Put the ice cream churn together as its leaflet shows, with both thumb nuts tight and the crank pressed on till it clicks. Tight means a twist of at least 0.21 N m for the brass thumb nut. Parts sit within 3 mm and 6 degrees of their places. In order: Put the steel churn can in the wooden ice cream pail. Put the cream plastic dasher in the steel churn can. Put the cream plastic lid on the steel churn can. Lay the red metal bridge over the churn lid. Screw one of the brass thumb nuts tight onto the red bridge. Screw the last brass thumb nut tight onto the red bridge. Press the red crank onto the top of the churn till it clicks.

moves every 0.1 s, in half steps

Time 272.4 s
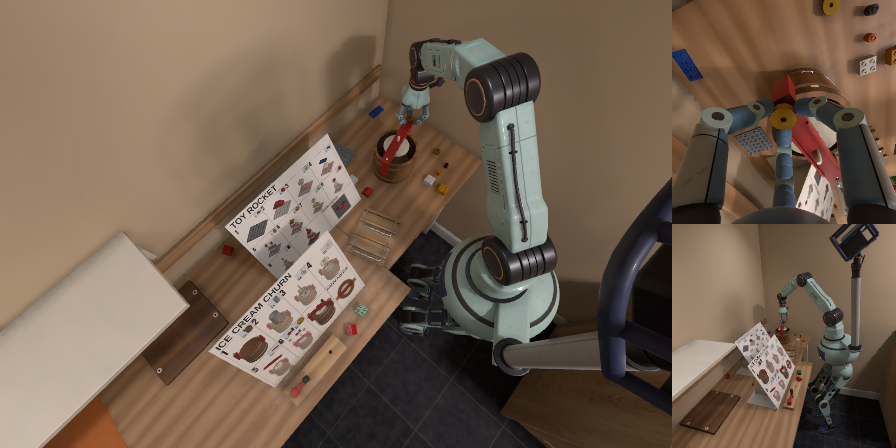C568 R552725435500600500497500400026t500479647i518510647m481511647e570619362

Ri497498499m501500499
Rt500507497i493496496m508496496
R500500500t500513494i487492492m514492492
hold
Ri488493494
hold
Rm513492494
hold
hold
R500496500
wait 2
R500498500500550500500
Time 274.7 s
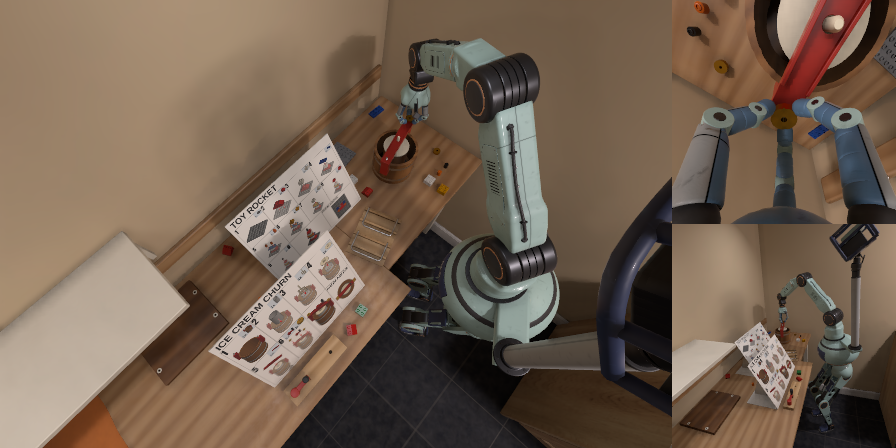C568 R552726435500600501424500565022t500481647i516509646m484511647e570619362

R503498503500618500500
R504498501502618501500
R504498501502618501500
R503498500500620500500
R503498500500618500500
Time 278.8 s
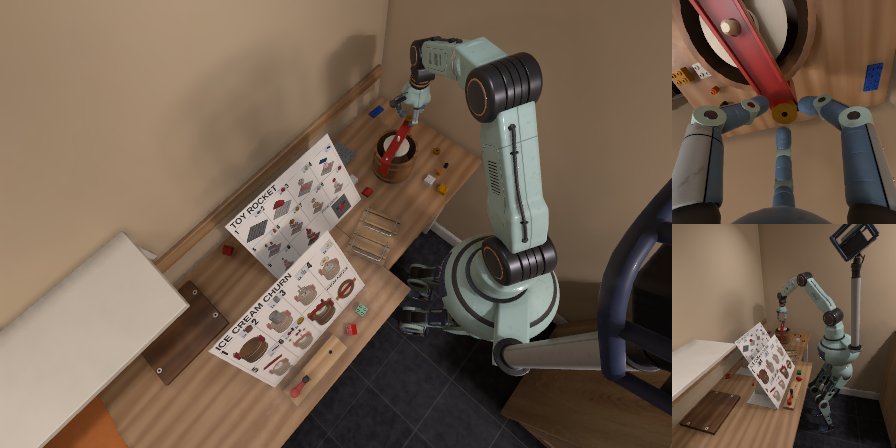C568 R553724435500600501485499599035t500474647i522513647m477513647e570619361

R500498500501388498500
R500500500501388498500
R500500500498388499500
R502500501498388499500
R500500500500388500500
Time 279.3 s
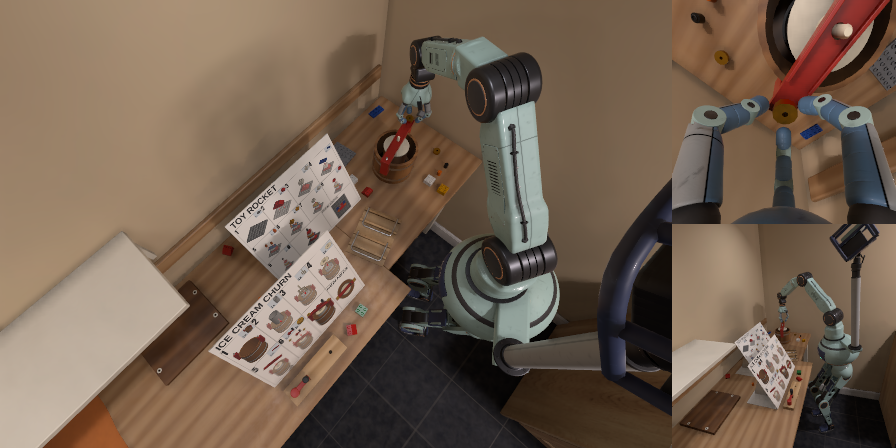C568 R553724435500600500407500536035t500474647i522513647m477513647e570619361

R501500498500386500500
R501500498500388500500
R500500500500386500500
R499500502500386500500
R500500500501388498500
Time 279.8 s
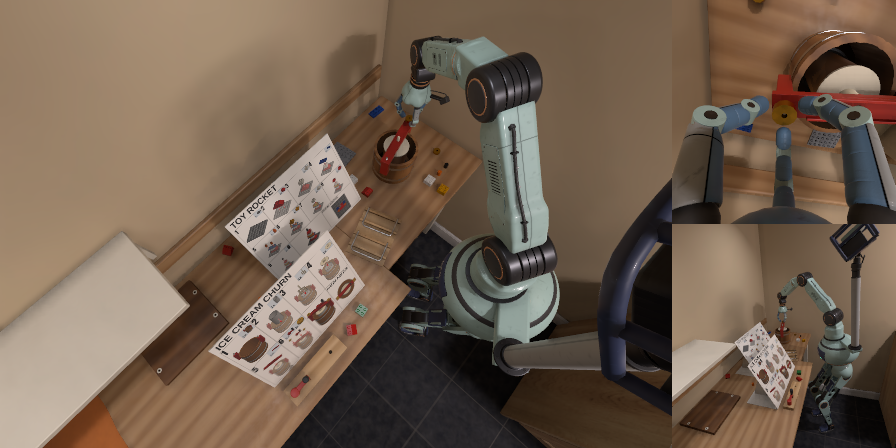C568 R553724435499600500423499436035t500474647i522513647m477513647e570619361

R500500500501386498500
R500500500500394500500
R500506500500422500500
R500512500500454500500t500506499i496497500m506497499
R498510499500478500500
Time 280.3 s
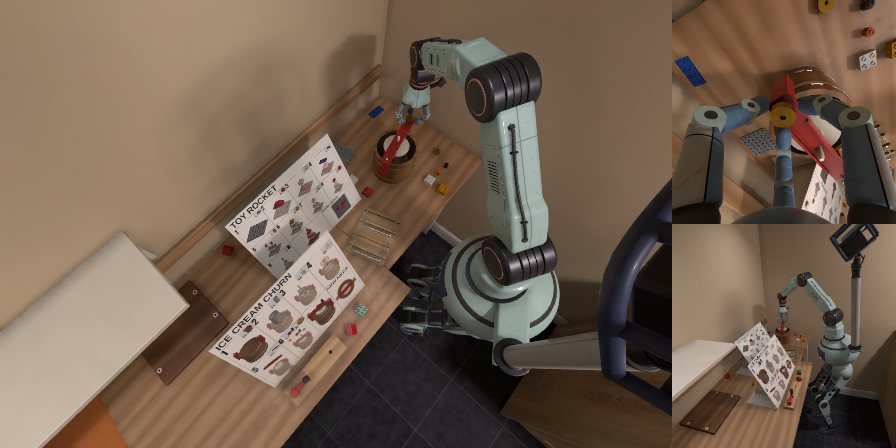C568 R552725435500600500494500400033t500475647i521512647m478512647e570619361

Rt500506500i496497500
R500500500t500505500i495498500m500501500
Rt500499500i496498500m499501500
Rt500502499i499500499m501499499
Rt500507497i493496496m509494496
Rt500512495i488493493m514492494
hold
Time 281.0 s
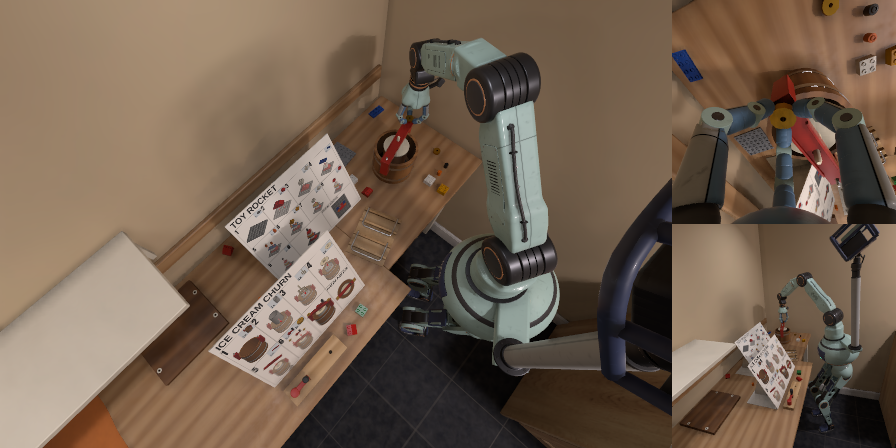C568 R552725435500600500497500400023t500480646i516509646m482510646e570619362

R500500500500508500500i489493494
R500500500500550500500
R500500500500594500500
R500500500500614500500t500511495i487493494m512491494
R502498501500616500500t500512495i486492493m513490493
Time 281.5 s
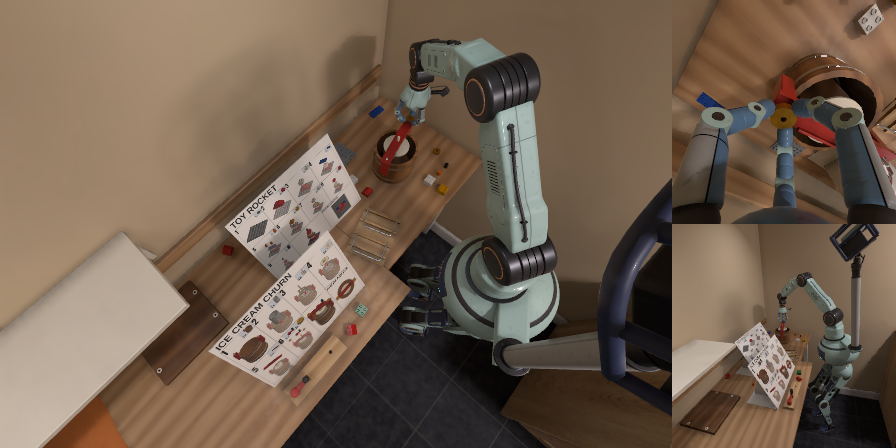C568 R552725435500600500443500418022t500481646i516509646m483511646e570619362

R502498501500620500500t500514494i484491491m515489492
R501500498500618500500i483490491m516488491
R501500498500618500500i483490490
R500500500500618500500
R503500500500620500500
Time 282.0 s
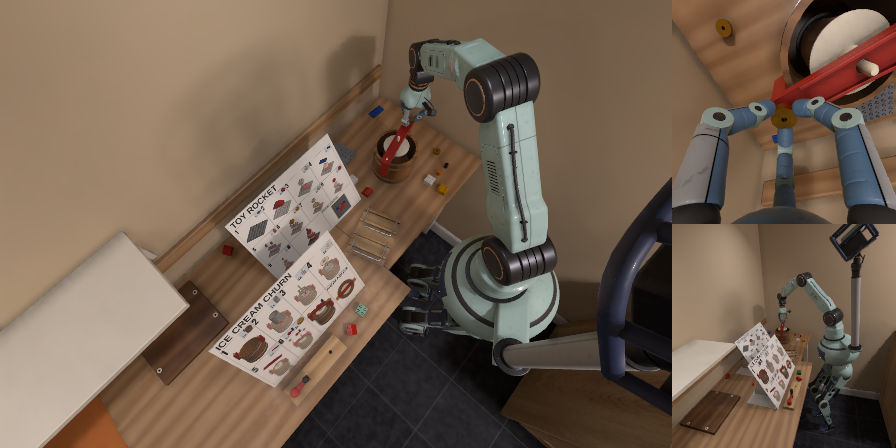C568 R552726435500600500401500515022t500482646i516509646m483511646e570619362

R503500500500618500500
R503500500500618500500
R503500500502618501500
R503500500502618501500m515486491
R503500500500618500500
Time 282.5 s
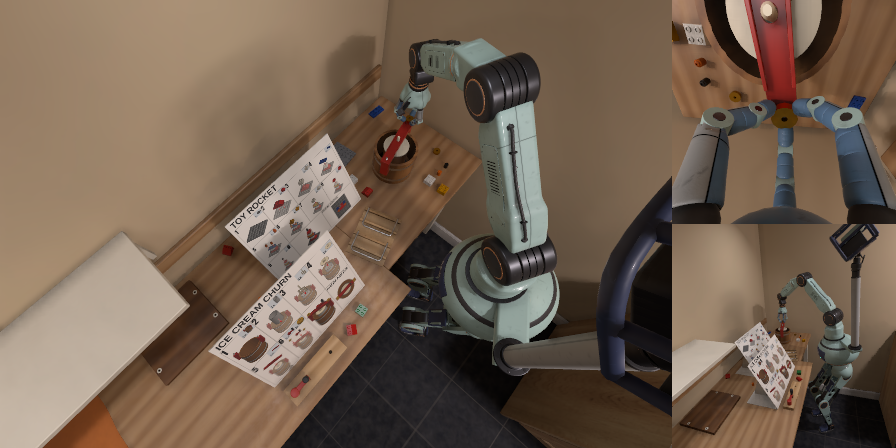C568 R552726435500600501469499595022t500482646i517509646m484512646e570619361

R503500500499620502500
R503500500499618502500
R503500500500618500500
R503500500500616500500i481492490m513486491
R503500500500618500500
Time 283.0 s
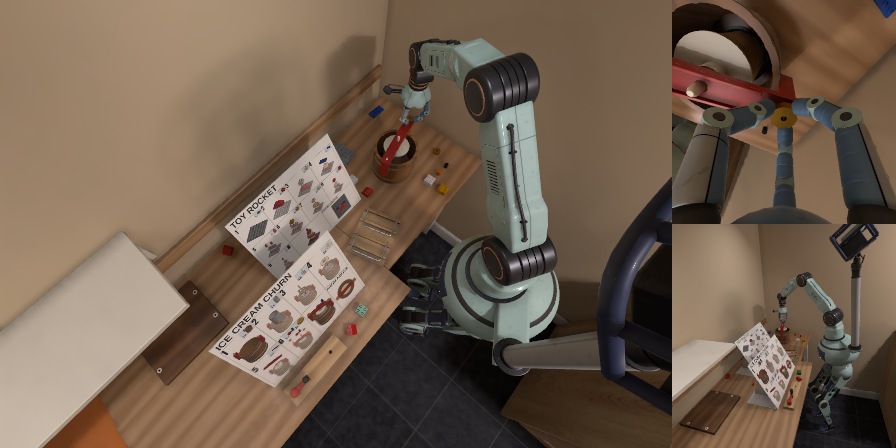C568 R552726435500600500572500570022t500481646i517508646m484511646e570619362

R501500498500618500500
R503500497500618500500
R503500497500620500500
R501500498500620500500
R501500498500618500500
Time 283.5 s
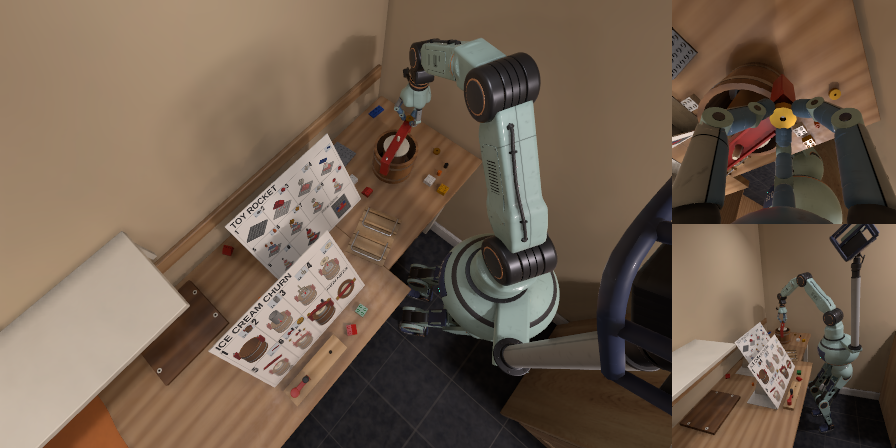C568 R552726435500600500594500466022t500481647i516508646m483510646e570619362

R501500498500616500500i483491491m515488491
R500500497500610500500
R500500497500570500500
R500500500500526500500t500511495i488493494m512491494
R500500500t500504498i496498498m504497498
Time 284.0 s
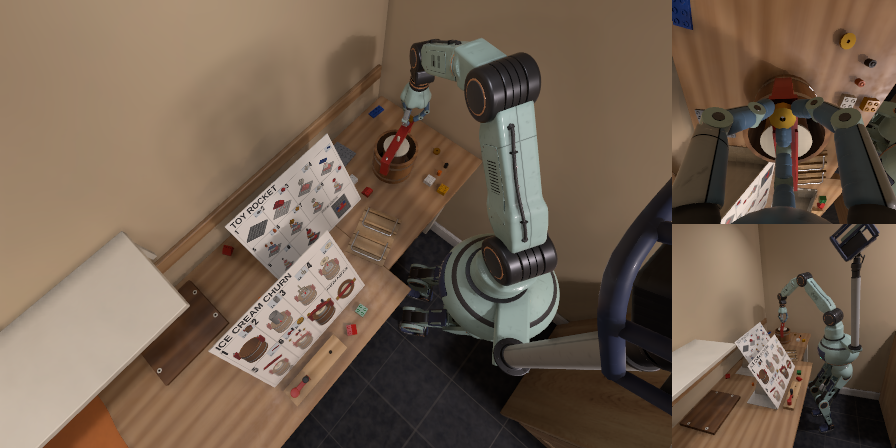C568 R552726435500600500546500411022t500480647i516508646m483509646e570619362

Rt500499500i501501500m499500500
Rt500497500i502502500m497501500
Rt500496500i504503500m496502500
Ri503502500
Ri503502500m499501500
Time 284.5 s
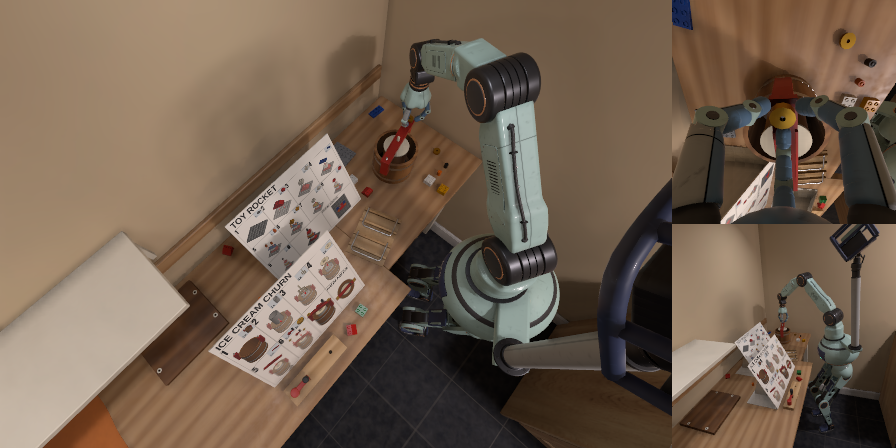C568 R552726435500600500546500411032t500475647i520511646m478512646e570619362

Rt500499500
R500500500500498500500i502501500m500501500
R500494500500486500500
R498488499500470500500
R498490499500436500500
R500496500498404499500
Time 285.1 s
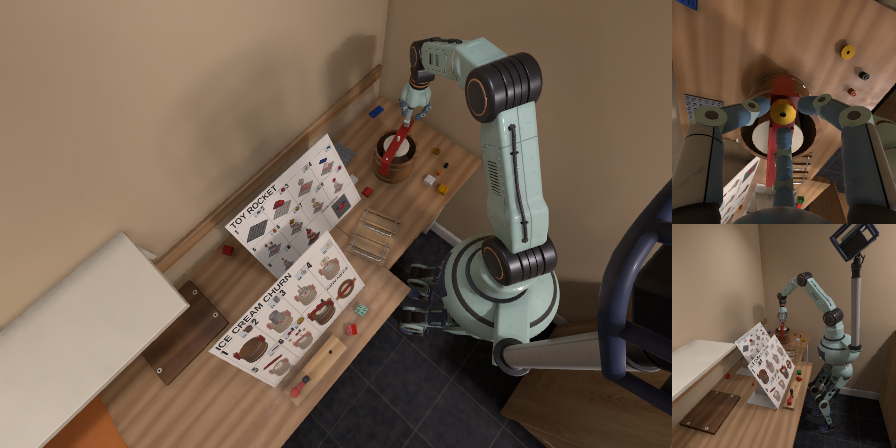C568 R552724435500600500567500426034t500475647i522512646m479513646e570619361

R500500500500388500500
R500500500500386500500
R500500500500386500500
R499500502500388500500
R500500500500388500500
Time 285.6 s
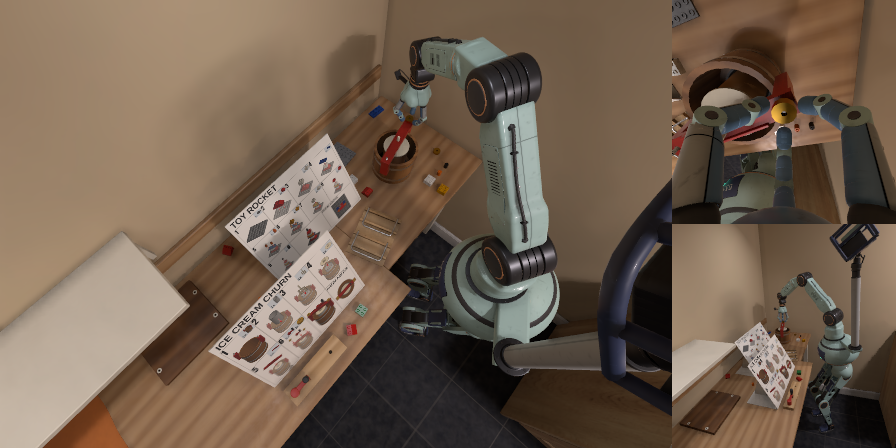C568 R552724435500600500598500521034t500475647i522512646m479513646e570619361

R501500498500386500500
R500500500500386500500
R500500500500386500500
R500500500500386500500
R500500500500388500500
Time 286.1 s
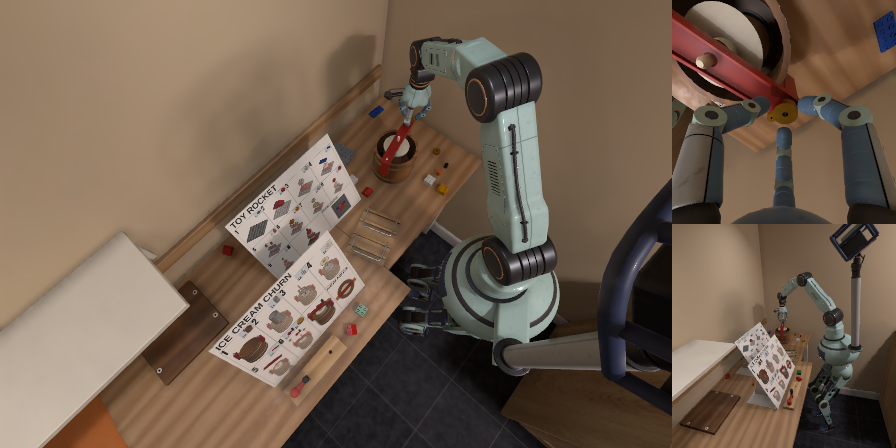C568 R552724435500600501528500596034t500475647i522512646m479513646e570619361

R500500500500388500500
R502500501500386500500
R502500501500388500500
R500500500501386498500
R500500500501386498500
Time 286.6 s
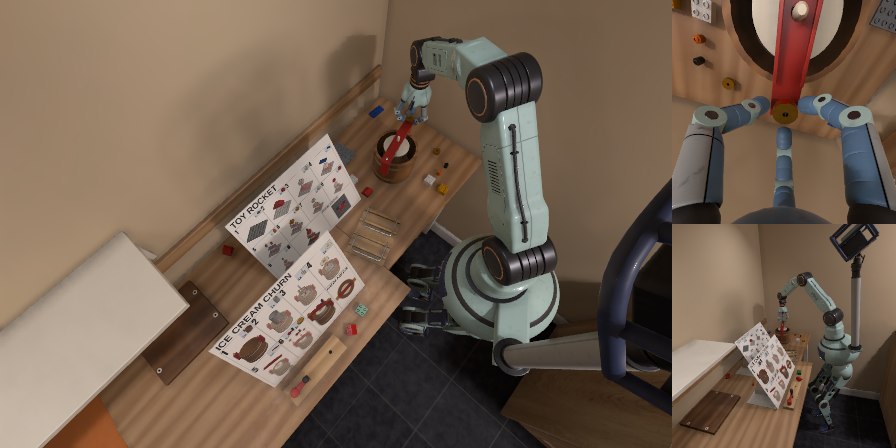C568 R553724435500600501430499571034t500475647i522512646m478513646e570618361

R500500500498388499500
R500500500498388499500
R500502500500388500500
R500502500500388500500
R500500500500388500500
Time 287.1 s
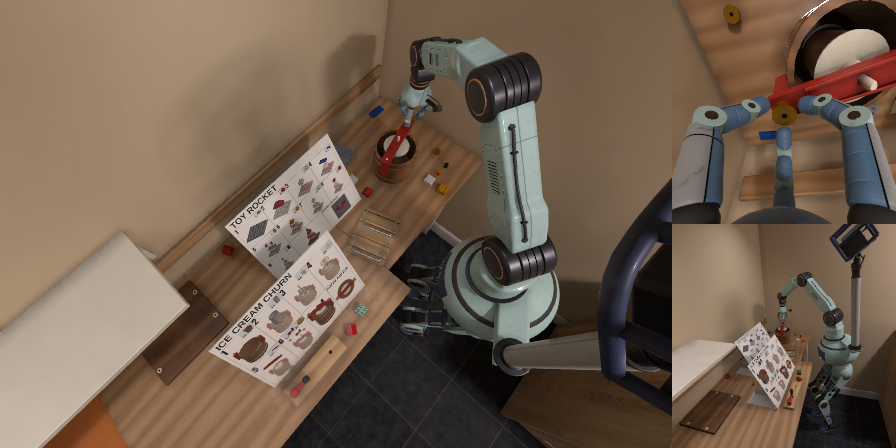C568 R553724435500600500403500474034t500475647i522512646m478513646e570619361

R500500500500384500500
R500500500500386500500
R500500500500386500500
R498500499500392500500
R501506498501422498500
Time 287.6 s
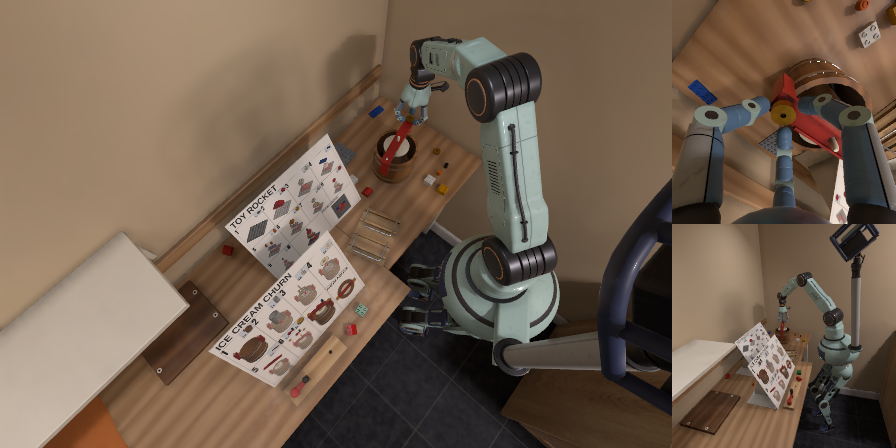C568 R552724435500600500475499403034t500475647i522512646m478513646e570619361

R501512498501452498500t500506500i496498500m504498500
R500510500500478500500
Rt500506499m504497500
Rt500500499i496498500m504497500
Rm500499500
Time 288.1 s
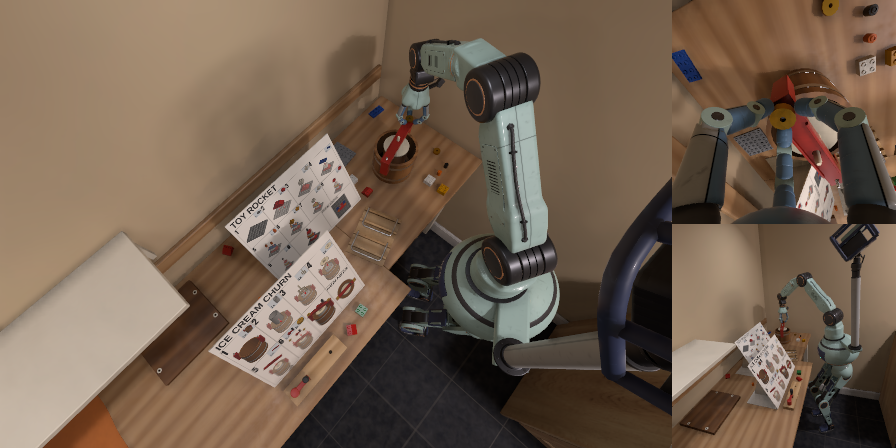C568 R552726435500600500497500400026t500478647i517510646m482511647e570619362

Ri496498501
Ri499500500m502499499
Rt500507498i494497497m509495496
Rt500511496i489494493m515492493
Ri488493493m514492493
hold
R500498500500526500500i489494494m513491494
R500498500500574500500
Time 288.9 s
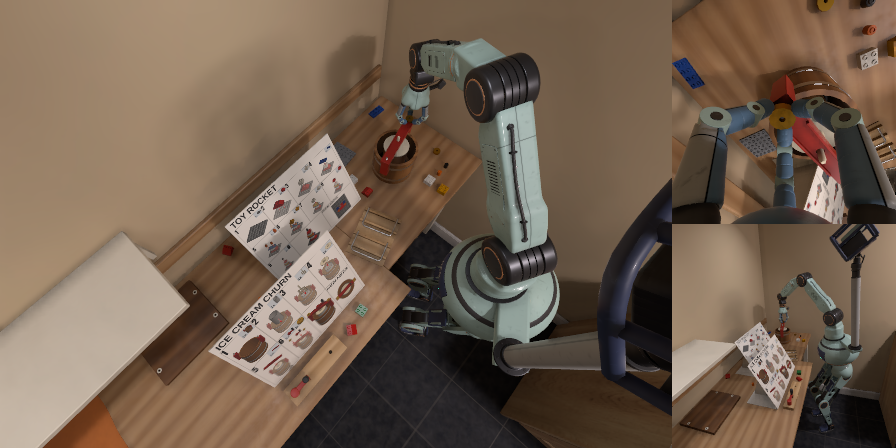C568 R552726435500600500481500402022t500480646i516508646m483511647e570619362

R500498500500608500500
R500498500502616501500t500510496i488494494m513491493
R502500501500618500500t500511495i486493492m515489491
R502500501500620500500t500512494i484492491m517488490
R502500501500620500500t500513494i484491490
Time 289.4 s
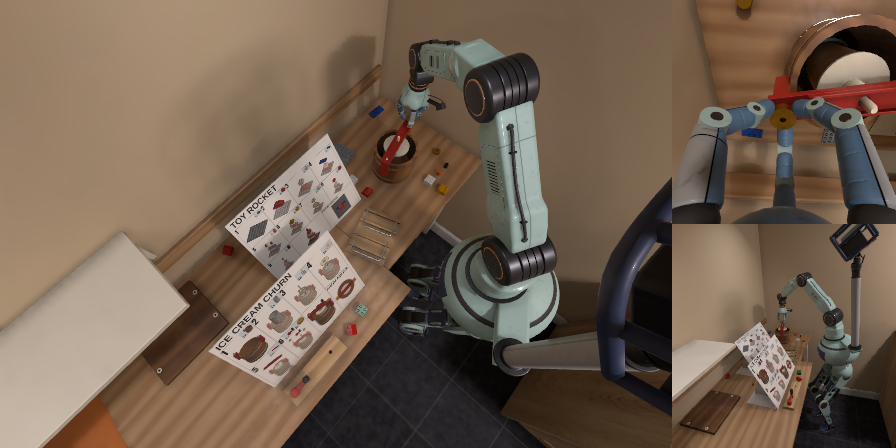C568 R552726435500600500404500471022t500481646i515509646m483511647e570619362

R502498501500620500500m517487490
R502498501500618500500
R502500501500616500500
R504500501500618500500
R504500501500618500500
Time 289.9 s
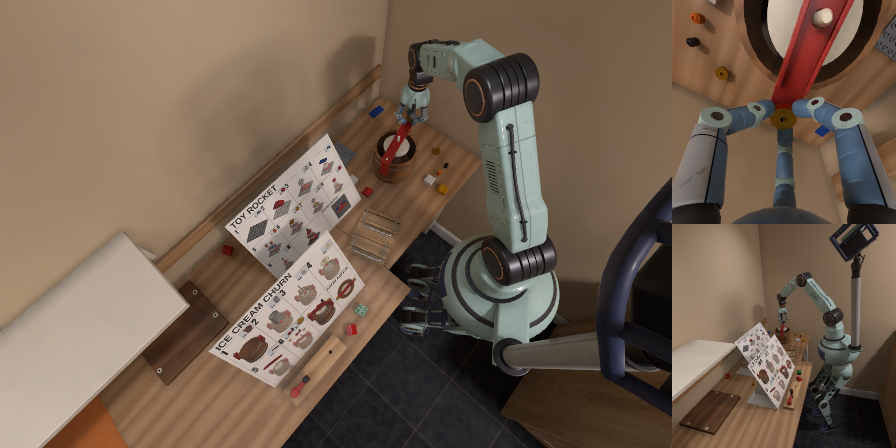C568 R552726435500600501432500573022t500481646i516509646m484511647e570619362

R503500500500620500500
R503500500499618502500
R503500500499620502500t500512495i482492490
R503498500500620500500
R504500498500618500500
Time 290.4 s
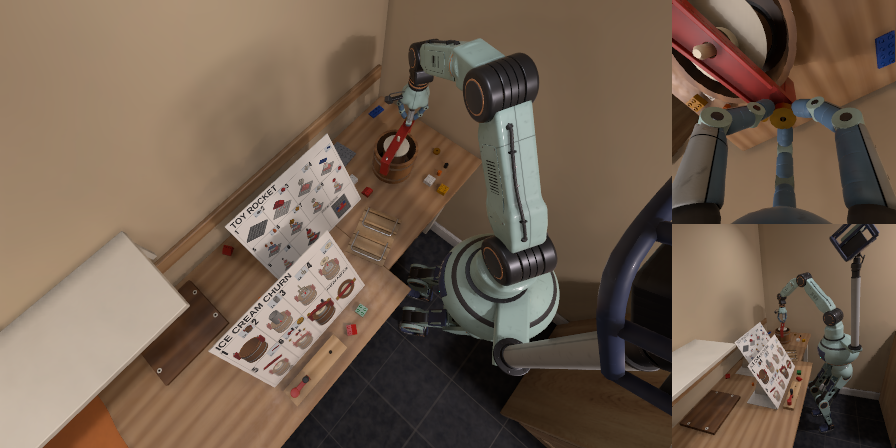C568 R552726435500600500535500593022t500480646i516509646m484511646e570620362

R503500497500618500500
R503498497500616500500
R503500497500620500500
R501500498500618500500
R500500497500618500500
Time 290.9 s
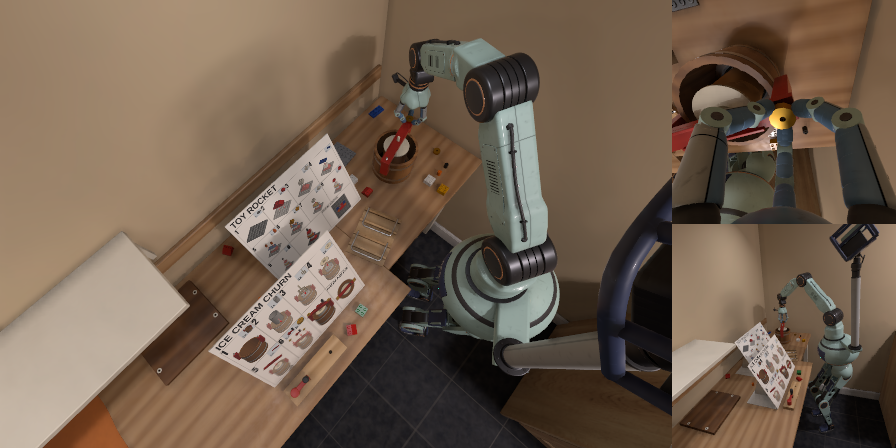C568 R552726435500600500599500510022t500480646i516508646m484511646e570620362

R500500497500620500500t500513494m515486490
R500500497500616500500
R498500499500616500500
R498500499500618500500
R498500499500590500500
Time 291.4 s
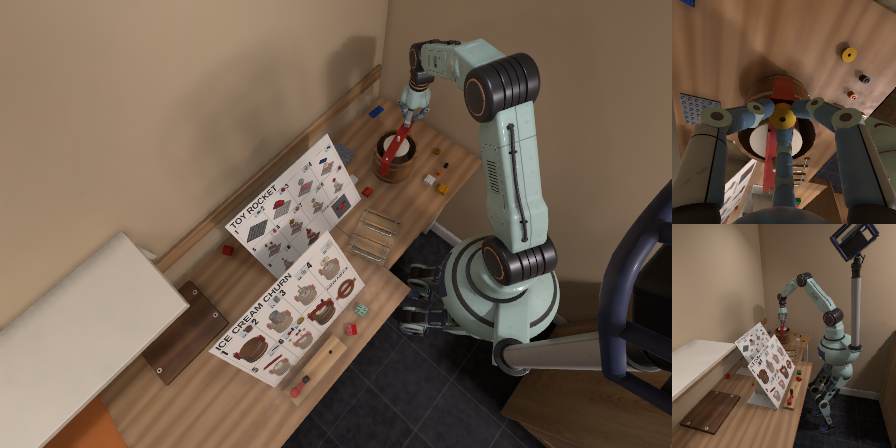C568 R552726435500600500555500417022t500480646i515509646m483510646e570620362

R498500499500544500500
Rt500507497i491496496m508493496
Rt500501500i499500500m501500500
Rt500498500i502501500m498501500
Rt500496500i503502500m497502500
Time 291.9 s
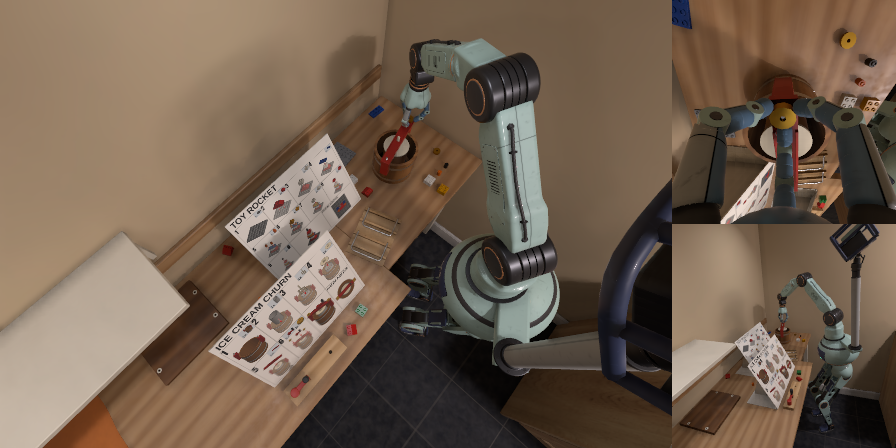C568 R552726435500600500546500411026t500478647i518510646m482511647e570619362

Rm497501500
Ri502501500
hold
Ri502501500m498501500
R500496500500494500500t500499500i502501500
R502490501500482500500i502501500
